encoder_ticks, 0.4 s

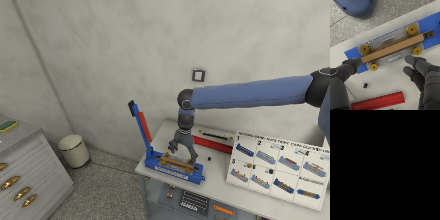R joints 98 21 -106 109 -75 2 123, 680 0 132, 1 0 -100, 59 81 1, 101, tips 0 -67 177, 15 56 178, -15 58 178. Torso joints 730. Camera 146 10 767, 83 14 -54, 16 -99 0
3163,2292,841,3291,1194,2068,3450,101,0,-67,177,15,56,178,-15,58,178,730

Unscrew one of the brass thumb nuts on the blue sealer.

3200,2318,778,3387,1243,2057,3793,69,0,-52,177,15,35,162,-15,38,166,731
